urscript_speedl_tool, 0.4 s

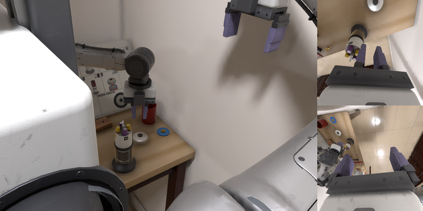R 202 184 555, 0 100 0, 61 0 -79, 94. L -36 499 713, 0 100 -1, 100 0 3, 23. Base. Camera 692, 3 55 84, 100 -5 0

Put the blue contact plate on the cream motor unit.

speedl(in_tool([0.000, 0.000, 0.000, 0.00, 0.00, 0.00]), a=5) # right
rq_move(0) # right
speedl(in_tool([0.167, 0.090, 0.166, 0.00, 0.00, 0.97]), a=5) # left
rq_move(76) # left
set_base([0.000, 0.000, 0.000])
